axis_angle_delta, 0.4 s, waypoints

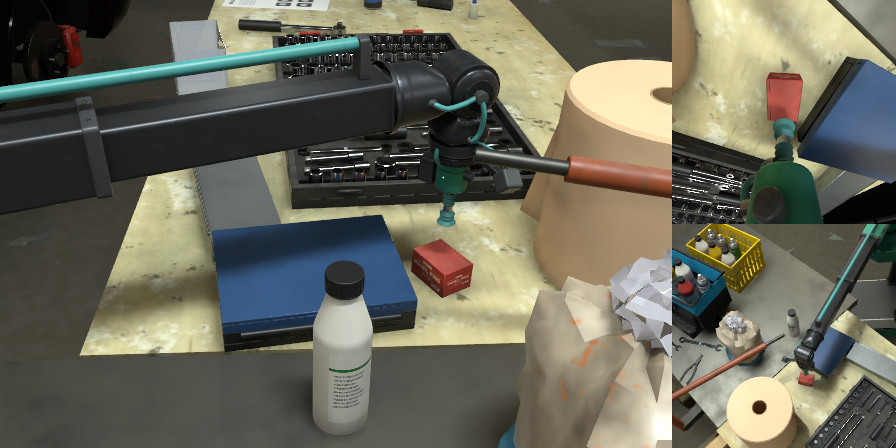R 543 943 95, 0 0 -100, 0 -100 0, 40. Camera 957 237 618, -54 63 -55, 75 66 2

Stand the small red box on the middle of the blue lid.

position: 0.3 0.0 -3.0
